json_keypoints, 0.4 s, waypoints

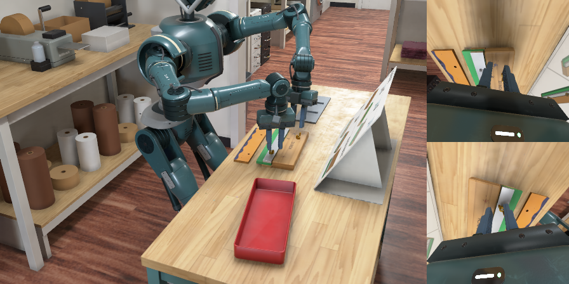R 481 -227 61, -2 5 -100, -80 -60 -1, 25. L 484 -37 59, 3 -19 -98, 99 -10 5, 23. Base. Camera 991 -1452 760, -46 76 -46, 86 50 -3
{"right": {"points": [483.6, -232.7, 181.0, 498.9, -213.3, 61.5, 463.1, -240.0, 60.9]}, "left": {"points": [480.0, -13.5, 176.9, 505.1, -38.9, 60.3, 462.1, -34.6, 58.1]}, "base": [0.0, 0.0, 0.000]}

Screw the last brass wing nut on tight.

{"right": {"points": [518.9, -267.4, 173.4, 535.1, -239.3, 56.0, 494.1, -246.4, 56.0]}, "left": {"points": [507.0, -78.4, 181.7, 528.2, -81.7, 61.7, 485.2, -77.2, 61.7]}, "base": [-0.1, 0.0, 0.000]}
